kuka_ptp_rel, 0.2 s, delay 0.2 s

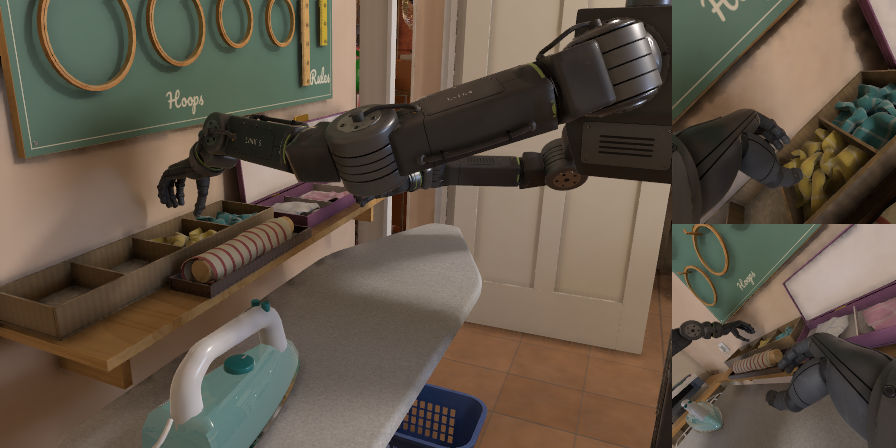R joints 23 33 -32 86 114 -38 5, 538 -74 1049, -15 97 -21, 99 16 1, 33, tips 13 17 104, 17 62 105, 4 64 105, -10 62 102, -23 63 91. L joints 66 33 -62 56 52 -39 20, 748 257 1074, 25 -6 -97, -96 8 -26, 35, tips 13 -15 105, 18 -63 106, 3 -63 105, -11 -63 102, -23 -65 92. Torso joints 869. Base. Camera -9 1013 1366, 48 -82 -30, -86 -50 0

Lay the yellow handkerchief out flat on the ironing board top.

R: PTP_REL {A1 -0.41, A2 -0.10, A3 0.23, A4 0.37, A5 -0.02, A6 0.41, A7 -0.30}
R: GRIP(25.2)
R: SET_thumb({thumb_x 0.0, thumb_y -1.3, thumb_z 1.7})
R: SET_index({index_x 0.0, index_y -0.1, index_z 0.8})
R: SET_middle({middle_x 0.0, middle_y 0.6, middle_z 1.0})
L: PTP_REL {A1 -0.19, A2 0.06, A3 0.16, A4 0.10, A5 -0.12, A6 0.06, A7 -0.02}
L: GRIP(34.6)
